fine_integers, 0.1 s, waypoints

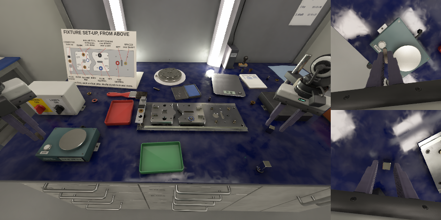R 490 -445 52, 0 0 -100, 63 78 0, 38. L 396 403 128, 0 0 -100, 83 -56 0, 9. Base. Head 0 46. Camera 151 0 487, 70 0 -72, 0 -100 0
48980,-44506,5175,10422,29635,-37,3798,39568,40296,12816,27696,14811,-6,900,0,0,0,-18,7972

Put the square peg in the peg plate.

49086,-44504,4584,10553,29581,-35,3723,39606,40351,12808,27696,14811,-6,763,0,0,1,-143,7892
